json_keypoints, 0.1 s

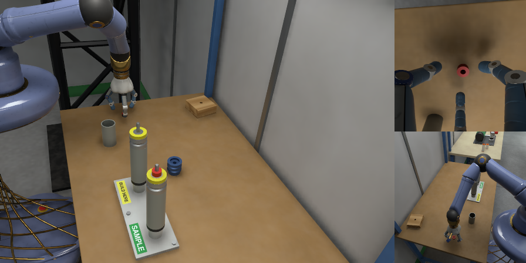R 462 79 36, 0 0 -100, 82 -57 0, 69, tips 0 -43 147, 37 21 147, -36 21 146. Base. Camera 212 -1103 791, 37 72 -58, 91 -40 9
{"arm": {"points": [461.5, 79.2, 156.1, 425.2, 104.6, 36.0, 498.4, 53.9, 36.2], "thumb": [0.0, -42.8, 146.5], "index": [37.1, 20.9, 146.6], "middle": [-36.4, 21.4, 146.4]}, "base": [0.0, 0.0, 0.000]}

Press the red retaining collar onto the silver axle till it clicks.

{"arm": {"points": [463.2, 78.9, 153.1, 427.3, 104.0, 33.0, 499.7, 53.9, 33.2], "thumb": [0.0, -41.4, 146.6], "index": [35.6, 20.4, 146.6], "middle": [-35.5, 20.5, 146.4]}, "base": [0.1, 0.2, 0.000]}
